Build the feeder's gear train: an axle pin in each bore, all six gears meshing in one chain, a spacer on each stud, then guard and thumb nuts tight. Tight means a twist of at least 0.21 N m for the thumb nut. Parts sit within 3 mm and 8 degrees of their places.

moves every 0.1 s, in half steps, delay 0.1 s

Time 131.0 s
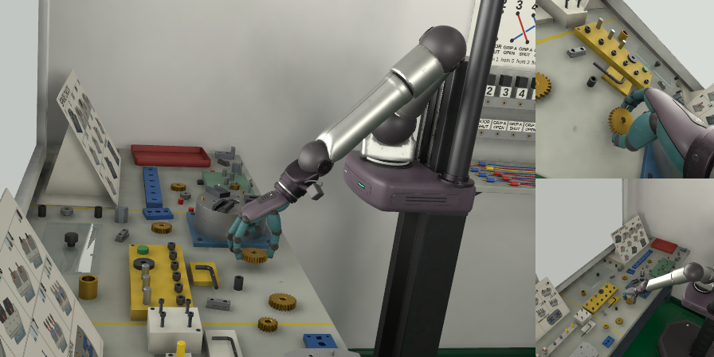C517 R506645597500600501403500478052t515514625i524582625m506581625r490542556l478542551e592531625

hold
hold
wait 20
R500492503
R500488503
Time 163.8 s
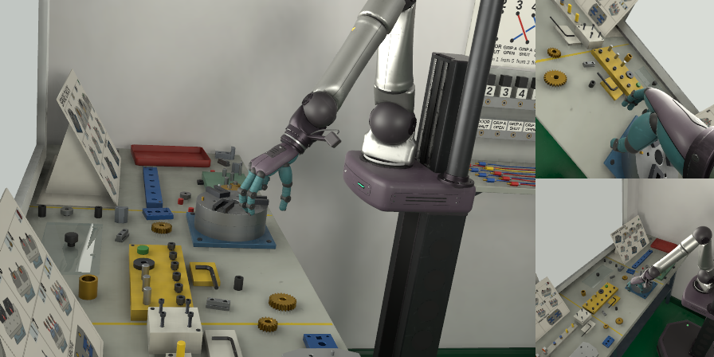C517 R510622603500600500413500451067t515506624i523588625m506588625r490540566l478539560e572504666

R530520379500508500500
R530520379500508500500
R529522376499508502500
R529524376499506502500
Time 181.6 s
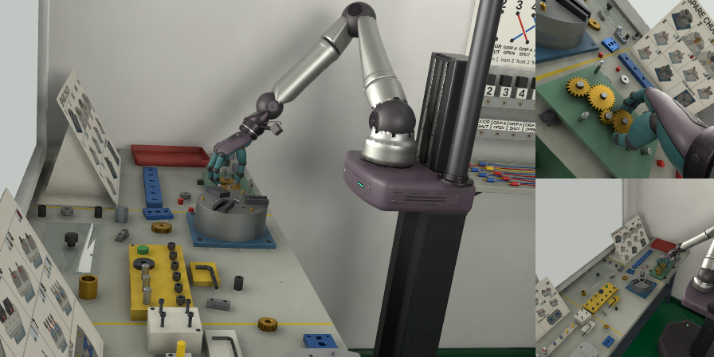C517 R486645716499600501411499454045t516516625i524576625m506577624r490543556l478542551e566530755

R501504498t500509499i499496500m500496499
Rt500499500i500499500m500499500
Rt500498500i500502500m500502500
Rt500496500i500504500m500504500
Rt500494500i500507500m500507500r500499502l500499501
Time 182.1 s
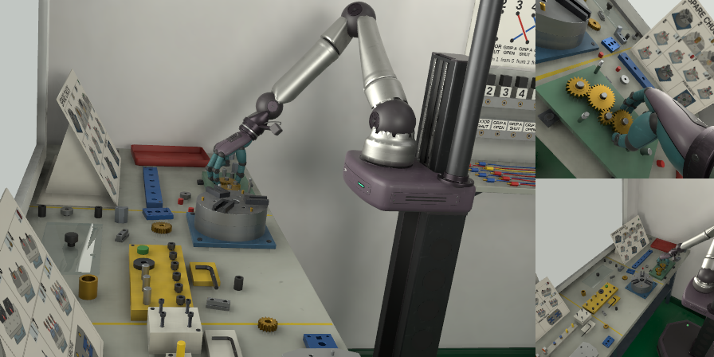C517 R486645715499600501411500454048t516515625i523578625m506578624r490543556l478542551e565530755

Rt500493500i500505500m500506501r500500504l501497503
R503502500m500503501r500498506l500499504
Rt499494500r500499503l500499503
Rm500499500r500497504l500500506
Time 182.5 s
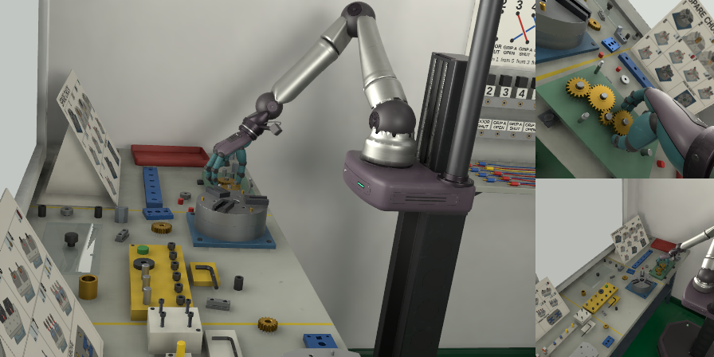C517 R486645715499600501411500454058t516510624i523583625m506584625r490542561l478540554e565530755

R504500501r500498504
R504496501r500499504
R503490500t500503500i500498500m500499500
R503480500t500509500i500496500m500497500r500501499l501500498
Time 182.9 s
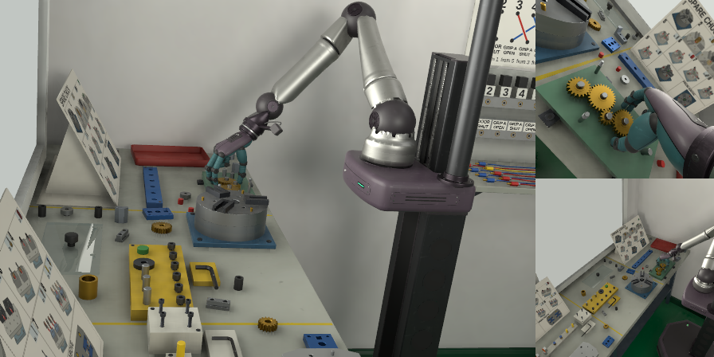C517 R486645715499600501411500454061t515507624i523583625m506583625r490540565l478540559e566530755

R503472500t501512500i500495500m500496500r500500497
R503462500t500499500i500502500m500501500r500500501l500499501
R501454498t500496500l500500502
R500458500r500500502l500500502e533496507
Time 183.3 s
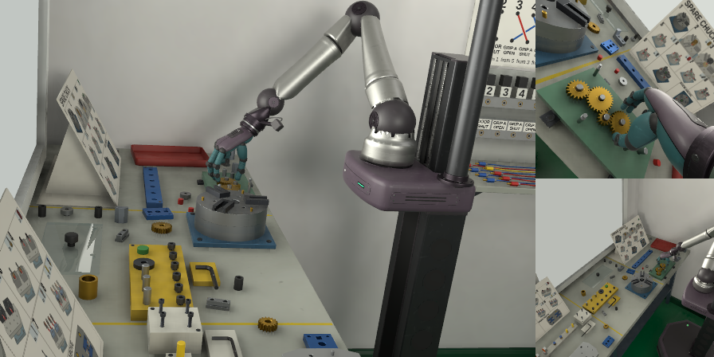C517 R486640716499600501411500454052t515514625i523581625m506582625r490540564l479539558e570528755

R500472500e523500506
hold
hold
hold
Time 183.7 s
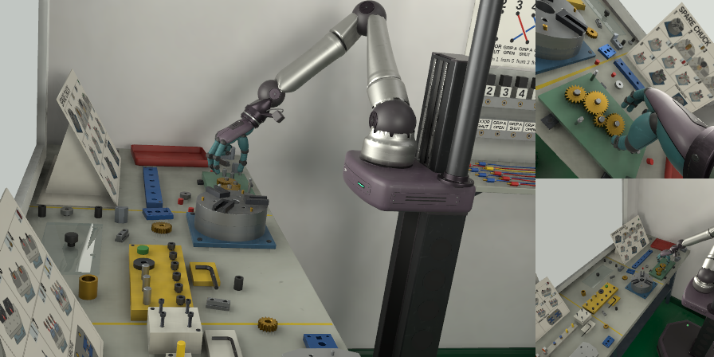C517 R486636716499600501411499454058t515511625i523583625m506583625r490540566l479539560e573528756

hold
R498488493500502500500
R491478485498506499500
R483468470498512499500
R475464458498516499500t500499500
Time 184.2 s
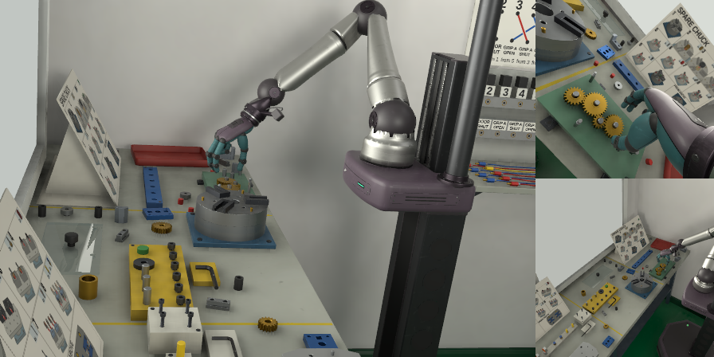C517 R485634714499600501411500455058t515511625i523583625m506583625r490540566l479539560e572526753

R463468438498522499500
R454472421498528499500i500501500m500501500
R449476414500530500500t500499500
R449478411502530501500e434440339
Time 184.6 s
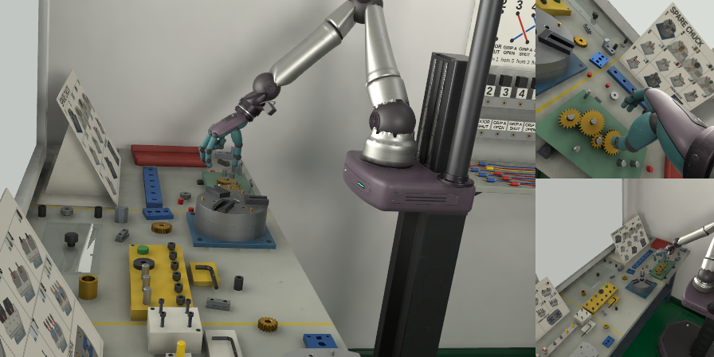C517 R480630706501600500406500465058t515510625i523584625m506584625r490540566l479539560e565518741

R449478414502528501500e445454343
R454478415500528503500e455466351
R454478415500528503500t500499500i500501500m500501500e465476357
R450478410500530503500e471486362
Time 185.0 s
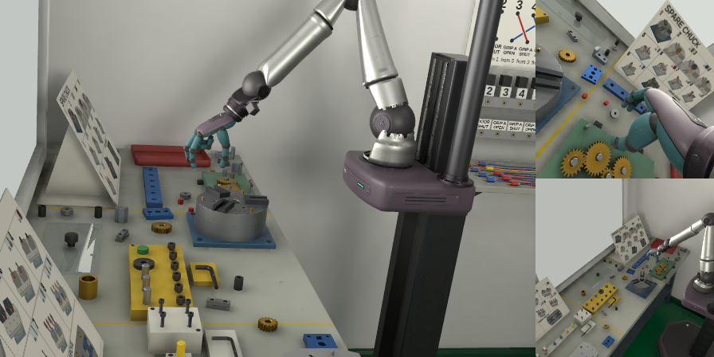C517 R471627691501600500402501482060t515509625i523584625m506584625r490540566l479539560e553508711

R447476404499532502500e475496367
R446476396499532502500e477504377
R449478393500534500500e477510390
R458488387502532501500e476516397
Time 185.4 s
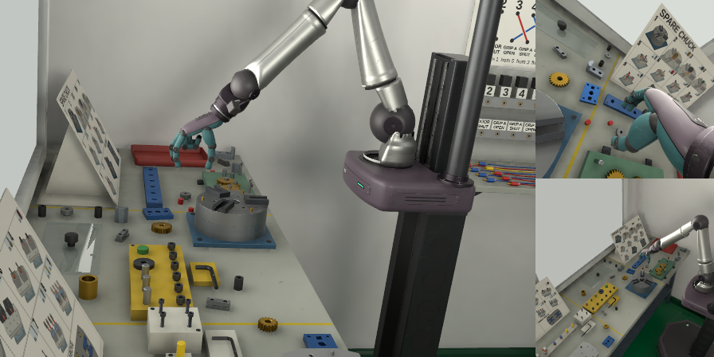C517 R463624678500600500400500497061t515509625i523585625m506585625r490540566l479539560e550508695

R466498384502532501500
R473506382502532501500
R477510380502530501500
R480512380500530503500
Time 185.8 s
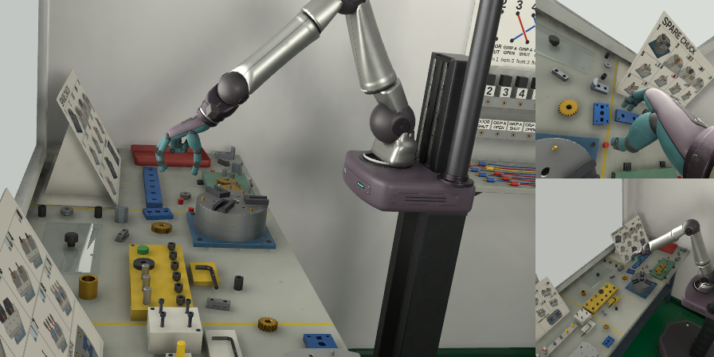C517 R456623659501600500401500516061t515509625i523585625m506585625r490540566l479539560e545511680

R482518384499528502500
R488540402499524502500
R493566427500516500500
R499582455
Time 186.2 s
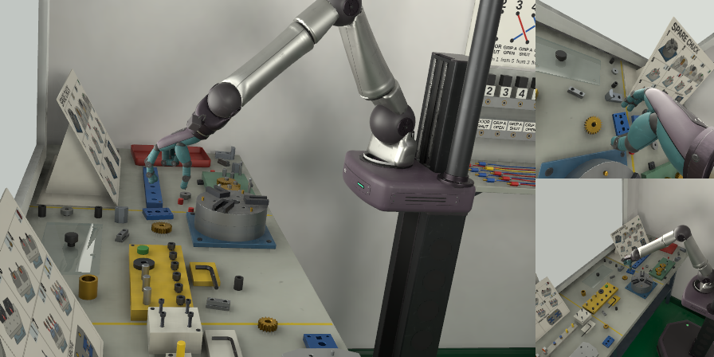C517 R453626640500600500405500531061t515509625i523585625m506585625r490540566l479539560e540518666

R502580476
R502568491e474538468
R503552497
R502532501
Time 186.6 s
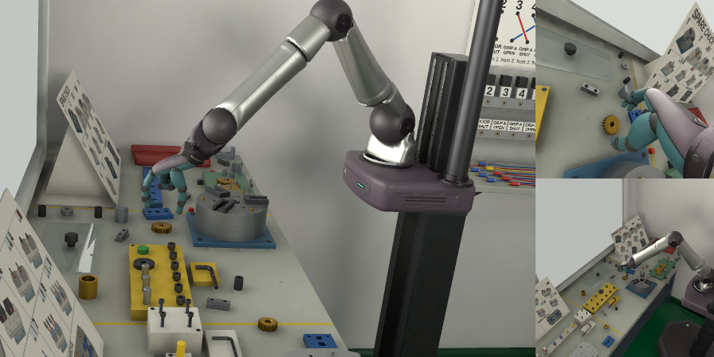C517 R453639634500600500406500535061t515509625i523585625m506585625r490540566l479539560e536525657

hold
hold
hold
hold
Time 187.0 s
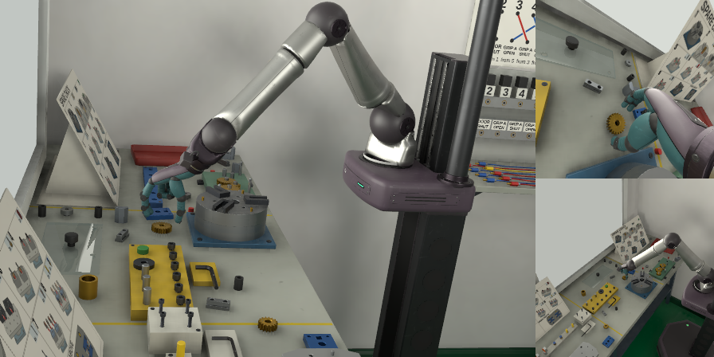C517 R453643634500600500406500535061t515509625i523585625m506585625r490540566l479539560e534528656

hold
hold
R502500504
hold
R501498506
R502498504
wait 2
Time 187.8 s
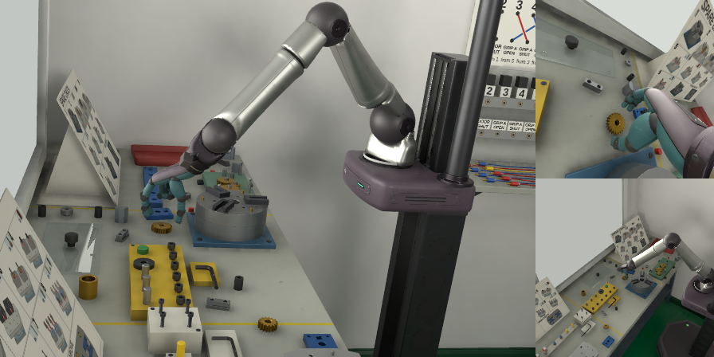C517 R453643634500600500406500535061t515509625i523585625m506585625r490540566l479539560e534528656

R500502503i500499500m500499500
R500508503
R500514503t500505500i500497500m500497500l500500499
R500518503t500503500m500498500l501500500
R500520503t500505500i500497500m500498500
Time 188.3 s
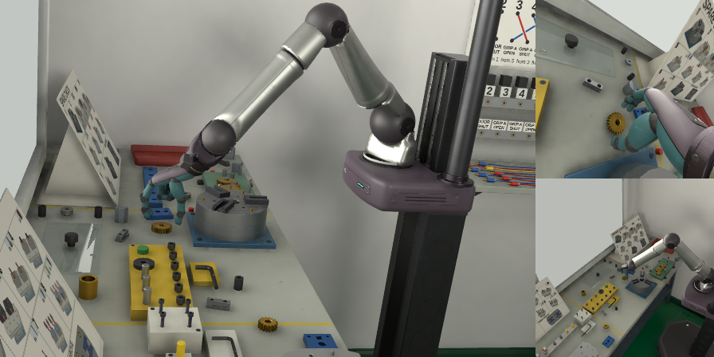C517 R453645634500600500406500535060t515509625i523584625m506584625r490540566l479539560e534528655

R500522503t500500499i500499500
R502522504t500499500
R502518504i500501500
R502514504
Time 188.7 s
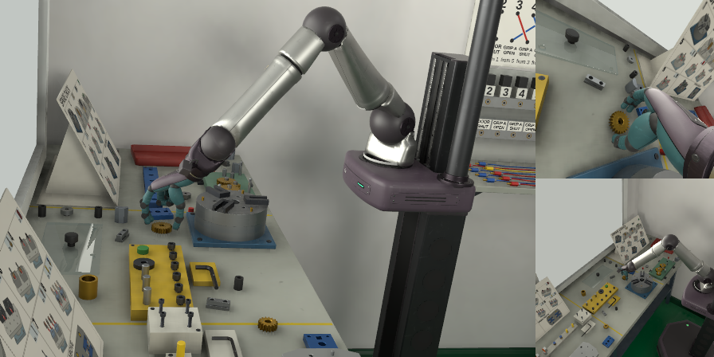C517 R452648634500600500406500535054t515512624i523582625m506582625r490540566l479539559e533530654

R500510503t500501500i500499500
Rt500506500i500497500m500498500l500500499
R502504501t500501500i501500500m501500500l499500500
Rt500506500i500497500m500497500
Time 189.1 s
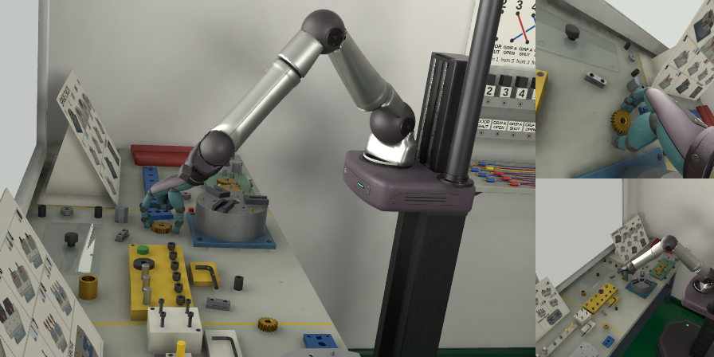C517 R452650635500600500406500535054t515512624i523581625m506582625r490540566l479539559e532532653

Rt501511499i500495500m500494499r500501498l500500498
Rt501517497i499491499m500491498r500500497
Rt502518497i499491499m500491498
Rt501515497i499491499m500491499r500500497l501501497
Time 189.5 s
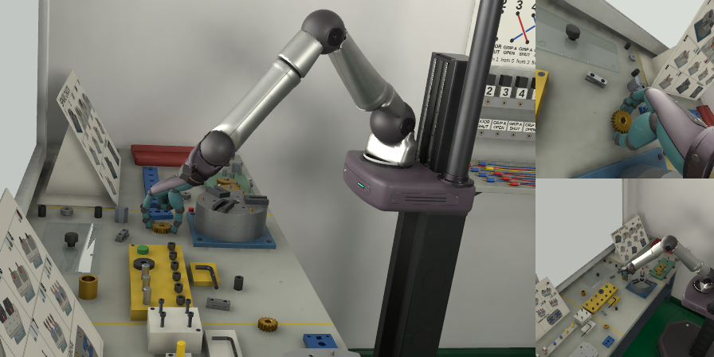C517 R452650634500600500406500535041t515520624i524577625m506577624r490540563l479539557e532532653

Ri499491499r500500497
Rt501515498i499491499
Rt501515497i499491499m500492498r500500497l500500498
hold
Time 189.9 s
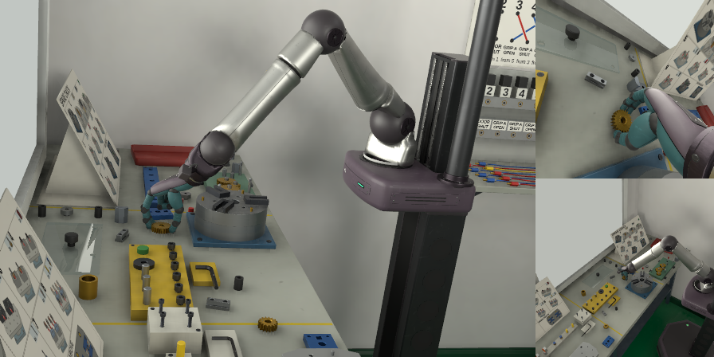C517 R452650635500600500406500535039t515521624i523575625m506575625r490540561l479540555e532532652

hold
R503498503r500501498l500501498
R502496504
R502490504
R500484503r500501499l500501499
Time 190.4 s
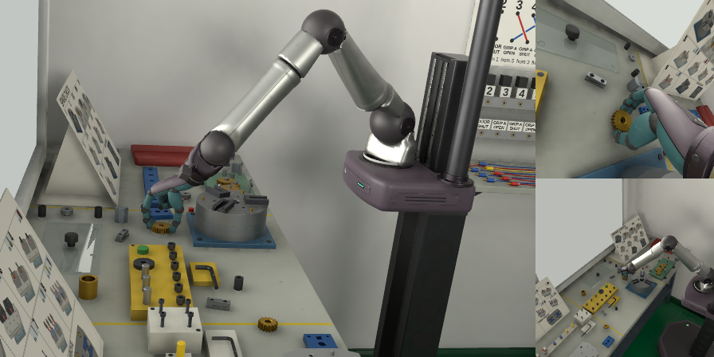C517 R452650635500600500406500535039t515521624i523575625m507575625r490541557l478541552e532532653

R502480501
R502478501
R502478501r499501499
R500478503
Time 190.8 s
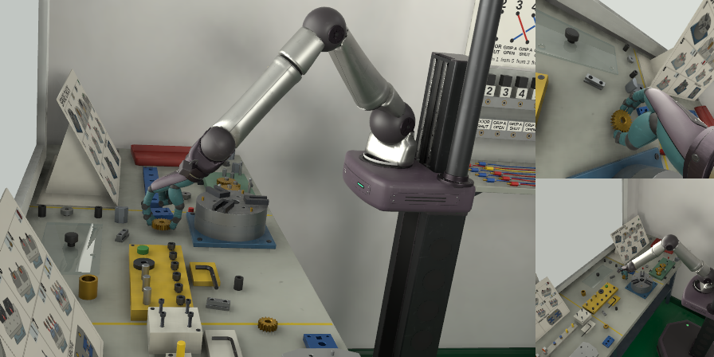C517 R452648635500600500406500535039t515521624i523575625m507575625r490542557l478542551e533530654

R502480501
R502484501
hold
hold
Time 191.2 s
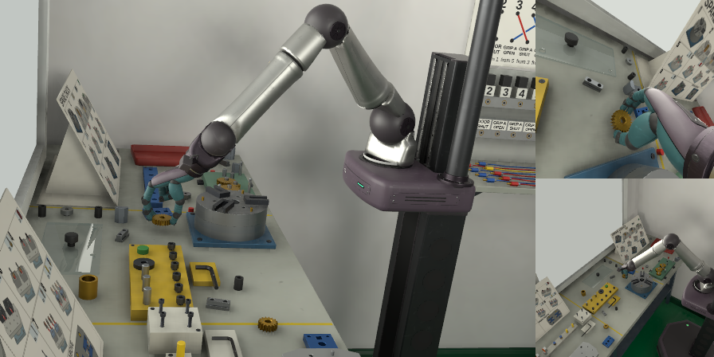C517 R452645635500600500406500535039t515521624i523575625m507575625r489542556l478542551e534529655

hold
hold
R502488504
R501478506
R499466507
